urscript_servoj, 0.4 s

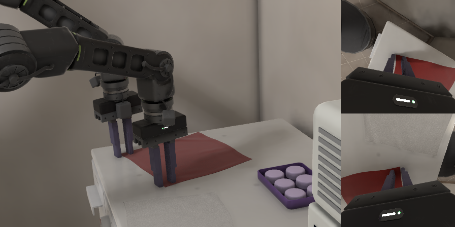R joints -11 69 14 51 -34 69 -75, 650 -13 863, 2 1 -100, -96 -27 -2, 22. L joints -11 46 -14 84 -13 50 -65, 593 188 863, 2 0 -100, 96 26 2, 22. Torso joints 570. Camera 400 -1142 1413, 22 92 -33, 96 -26 -7
servoj([-0.1857, 1.2076, 0.2360, 0.8913, -0.6003, 1.2052, -1.3055]) # right
rq_move(205) # right
servoj([-0.1954, 0.8093, -0.2455, 1.4693, -0.2316, 0.8765, -1.1361]) # left
rq_move(204) # left
set_torso([0.570])

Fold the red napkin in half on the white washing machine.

servoj([-0.1855, 1.2200, 0.2365, 0.8771, -0.5970, 1.2159, -1.3090]) # right
rq_move(223) # right
servoj([-0.1931, 0.8129, -0.2446, 1.4699, -0.2301, 0.8788, -1.1371]) # left
rq_move(221) # left
